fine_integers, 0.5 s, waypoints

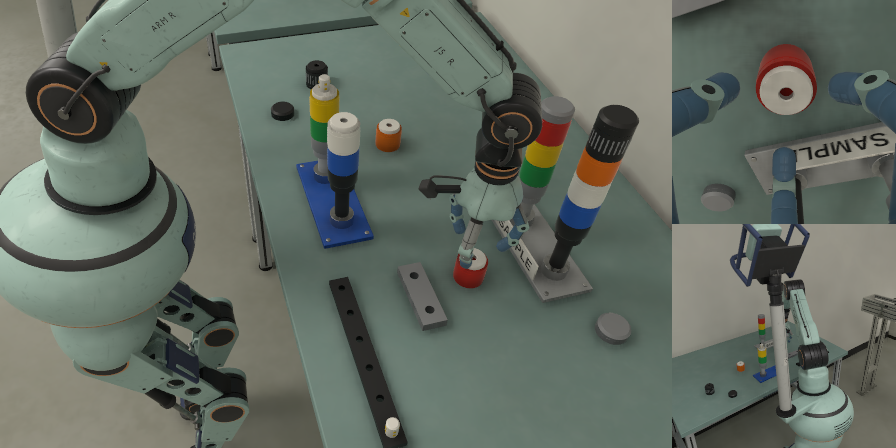R 507 -222 86, 0 0 -100, 70 71 0, 64, tips 0 -40 147, 35 20 146, -35 20 147. Base. Camera 133 -787 804, 17 66 -73, 97 -24 1
50726,-22171,8577,-11933,-29061,39,6395,0,-3990,14651,3474,1992,14643,-3454,2013,14658,0,0,0

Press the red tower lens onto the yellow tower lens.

50931,-21680,4548,-11945,-29071,45,6433,0,-4035,14646,3467,2046,14650,-3547,2060,14663,2,-7,0
